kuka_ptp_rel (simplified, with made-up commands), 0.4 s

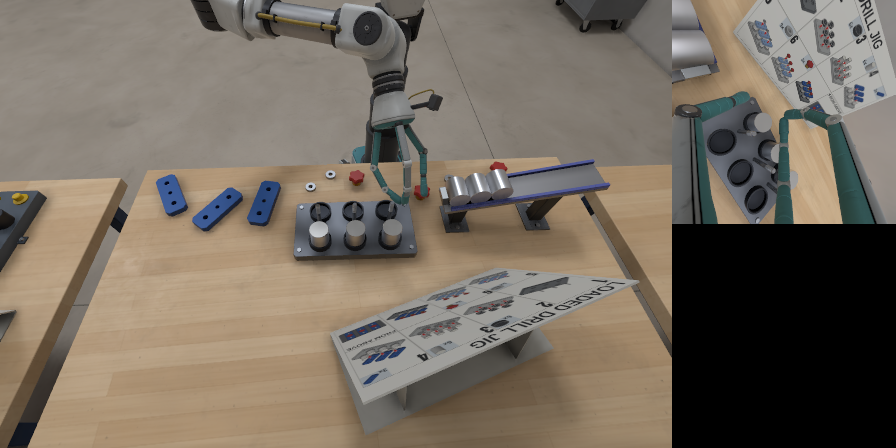R joints 77 60 -79 109 -135 65 -59, 669 -253 179, 71 -3 -70, 29 -90 34, 40, tips 0 -65 200, 6 3 200, -6 3 199. Torso joints 427. Base. Camera 1007 -473 679, -53 12 -84, 26 96 -3

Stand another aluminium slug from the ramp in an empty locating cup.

PTP_REL {A1 6.26, A2 -7.33, A3 -6.32, A4 1.06, A5 -0.99, A6 2.95, A7 -29.04}
GRIP(38.9)
